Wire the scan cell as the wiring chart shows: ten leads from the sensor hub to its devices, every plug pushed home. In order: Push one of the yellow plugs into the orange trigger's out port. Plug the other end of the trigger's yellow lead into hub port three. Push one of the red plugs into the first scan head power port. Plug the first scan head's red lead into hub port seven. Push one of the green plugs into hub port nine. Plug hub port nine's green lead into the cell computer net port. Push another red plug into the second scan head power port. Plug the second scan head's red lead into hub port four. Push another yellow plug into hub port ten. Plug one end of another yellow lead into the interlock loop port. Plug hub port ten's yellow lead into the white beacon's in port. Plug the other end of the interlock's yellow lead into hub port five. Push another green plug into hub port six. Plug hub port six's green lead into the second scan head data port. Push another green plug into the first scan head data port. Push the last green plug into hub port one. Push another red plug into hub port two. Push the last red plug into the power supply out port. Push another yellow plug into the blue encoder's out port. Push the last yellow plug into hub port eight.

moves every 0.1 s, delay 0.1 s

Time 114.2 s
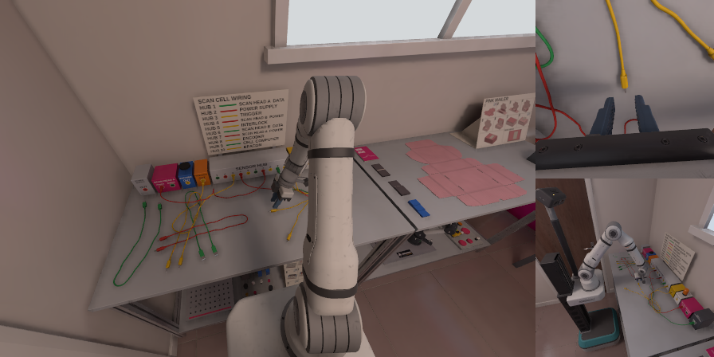C545 R507672380467594493520500402028e528540331

hold
R501503500
R501508500
R500514500500500501500
R500519500
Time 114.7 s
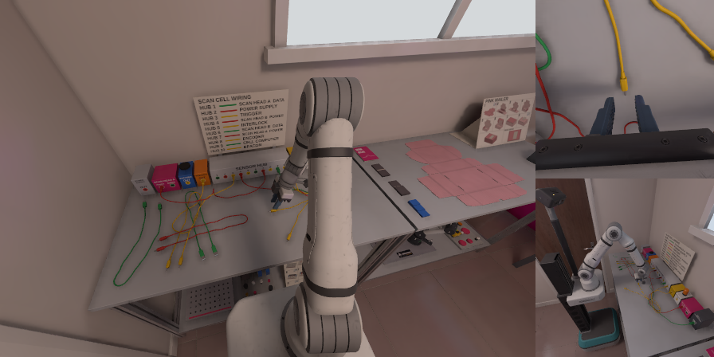C545 R508675380466594493520500402028e528542334

R500521500
R500519500
R500513500
R500508500
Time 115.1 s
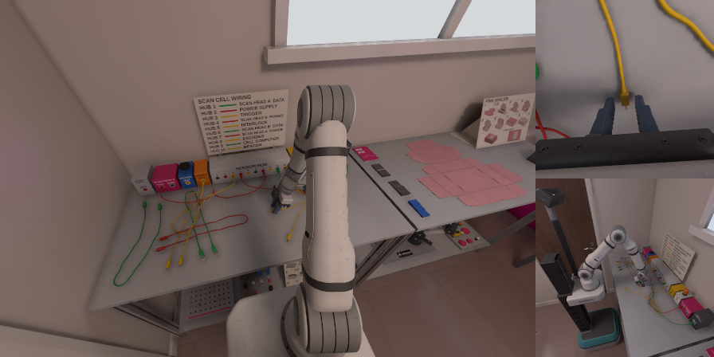C545 R508683380466594493520500402028e528546339

R500504500
hold
hold
R500499499500500500472
hold
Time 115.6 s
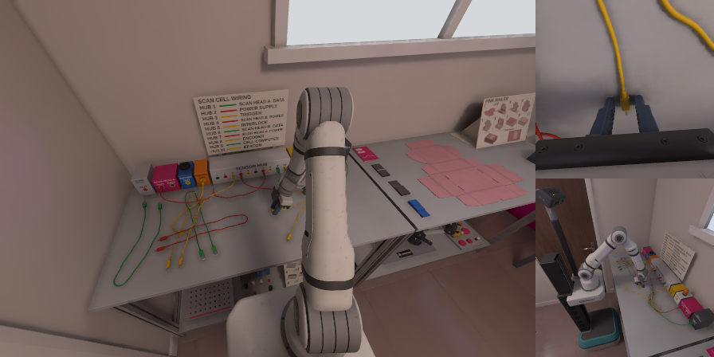C545 R508684380466594493520500402028e528547340

R500500500
hold
hold
hold
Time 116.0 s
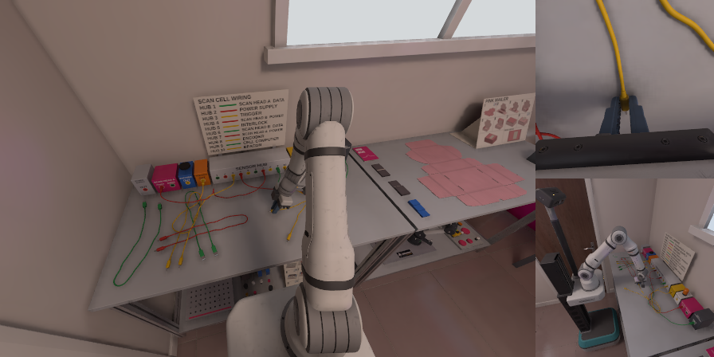C545 R508684380466594493520500402011e528547340

hold
hold
R502489501
R505478505501502500500
R514469514500509500500
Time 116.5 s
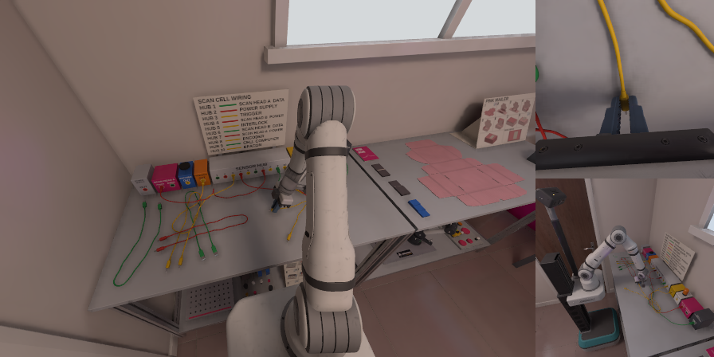C545 R509680381466594494519500402011e529544337

R523466523500518500500
R529471530500524501500
R531479532500528501500
R531486534500529500500
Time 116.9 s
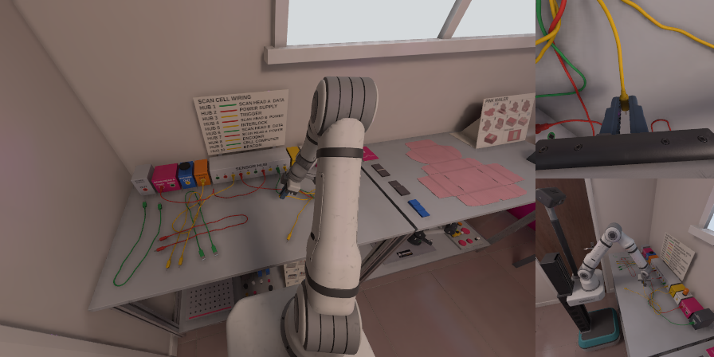C545 R520668393465593505486500401011e535540331

R531490535500529500500
R532494535500529501500
R533496535500529501500
R532498536500529500500
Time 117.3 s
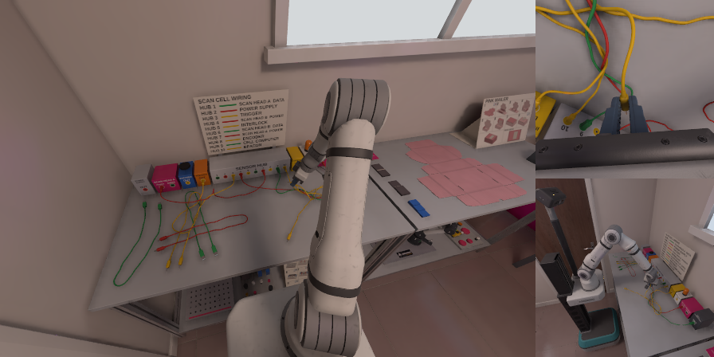C545 R536664410470593521440499420011e540542333

R532500536501528500500
R532503536501528500500
R532505537500528500500
R531507538500527500500
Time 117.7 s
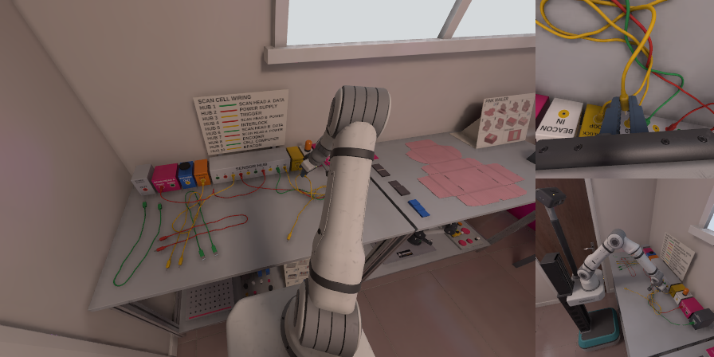C545 R548665424480593530415499447011e545548339

R530510538501525500500
R529515537501520499500
R525519535501514499500
R516519527500508500500
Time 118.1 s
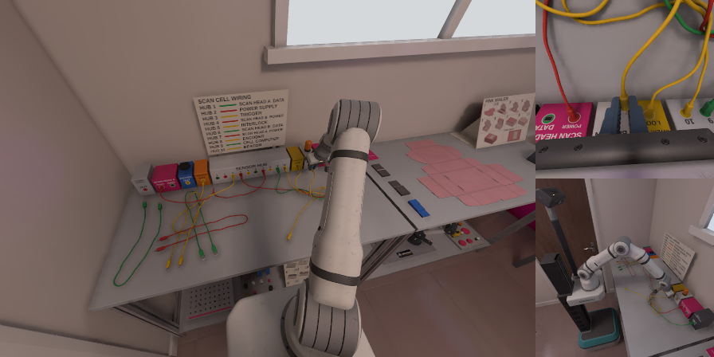C545 R560672440490593536403499475011e548559348

R507515516
R502508506
R500502501
hold
